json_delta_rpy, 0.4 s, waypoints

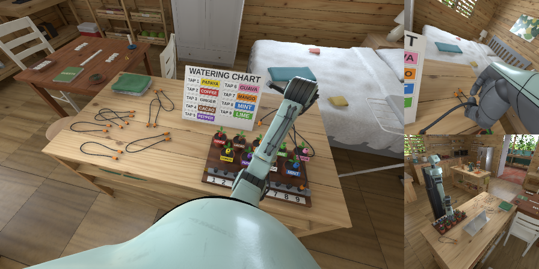R 694 -218 1046, 18 2 -98, 78 -62 14, 0, tips 22 44 129, 25 68 131, 8 53 90, -13 48 80. Base. Camera 102 18 1548, 59 15 -79, 25 -97 0

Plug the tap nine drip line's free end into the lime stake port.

{"arm": {"position": {"x": 11.1, "y": -5.2, "z": -11.5}, "rotation": {"roll": 3.7, "pitch": 0.7, "yaw": -9.6}, "thumb": {"thumb_x": 0.3, "thumb_y": 0.6, "thumb_z": 0.2}, "index": {"index_x": -0.1, "index_y": 0.2, "index_z": 0.1}, "middle": {"middle_x": 0.0, "middle_y": 0.0, "middle_z": 0.2}, "ring": {"ring_x": 0.0, "ring_y": 0.0, "ring_z": 0.1}}}
